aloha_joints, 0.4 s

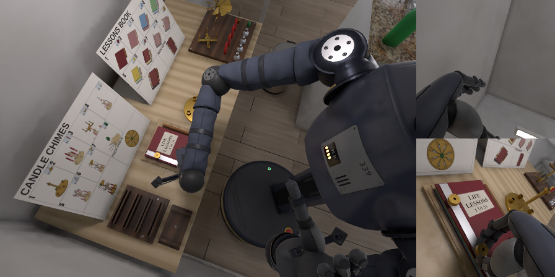R joints 53 24 -84 91 41 -115 156, 462 -167 52, 0 0 -100, 1 -100 0, 14, tips 13 31 124, 24 59 125, 6 60 125, -10 43 56, -22 42 51. L joints 8 7 -24 140 15 25 51, 319 83 620, 16 -70 70, -3 -71 -70, 96, tips 15 12 123, 21 -106 124, 4 -106 125, -13 -107 122, -28 -104 102. Torso joints 792. Camera 462 65 898, -12 -35 -93, -98 20 6
[0.143, 0.122, -0.411, 2.448, 0.254, 0.431, 0.886, 1.00, 0.015, 0.012, 0.123, 0.021, -0.106, 0.124, 0.004, -0.106, 0.125, -0.013, -0.107, 0.122, -0.028, -0.104, 0.102, 0.919, 0.416, -1.470, 1.590, 0.718, -2.010, 2.719, 0.15, 0.013, 0.031, 0.124, 0.024, 0.059, 0.125, 0.006, 0.060, 0.125, -0.010, 0.043, 0.056, -0.022, 0.042, 0.051, 0.792]

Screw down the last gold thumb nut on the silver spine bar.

[0.142, 0.123, -0.412, 2.447, 0.253, 0.434, 0.887, 1.00, 0.015, 0.012, 0.123, 0.021, -0.106, 0.124, 0.004, -0.106, 0.125, -0.013, -0.107, 0.122, -0.028, -0.104, 0.102, 1.014, 0.541, -1.691, 1.812, 0.537, -1.776, 2.357, 0.26, 0.013, 0.024, 0.124, 0.024, 0.066, 0.125, 0.006, 0.066, 0.125, -0.010, 0.043, 0.057, -0.021, 0.041, 0.051, 0.792]
